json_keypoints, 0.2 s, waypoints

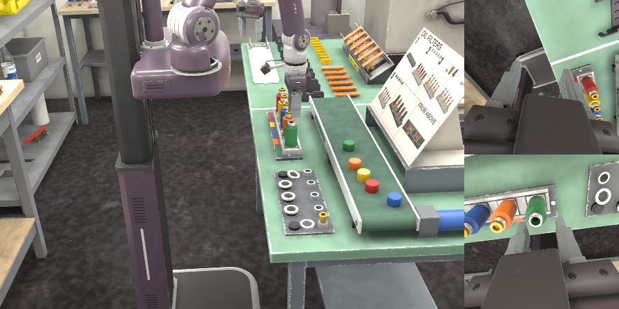R 341 -16 1016, 0 0 -100, 3 -100 0, 40. L 245 476 1110, 0 1 -100, 84 -54 0, 57. Base. Camera 118 -1517 1683, 2 88 -47, 100 -4 -4
{"right": {"points": [341.6, -16.5, 1135.6, 340.5, 13.9, 1015.8, 342.0, -45.7, 1015.5]}, "left": {"points": [244.9, 475.8, 1229.8, 276.9, 455.6, 1109.7, 212.6, 497.3, 1110.0]}, "base": [0.0, 0.0, 0.000]}

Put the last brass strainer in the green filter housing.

{"right": {"points": [345.5, -78.1, 1124.9, 343.3, -49.3, 1004.7, 345.0, -108.8, 1005.1]}, "left": {"points": [245.1, 475.6, 1229.9, 277.2, 455.5, 1109.7, 212.8, 497.3, 1110.0]}, "base": [-0.1, -0.1, 0.000]}
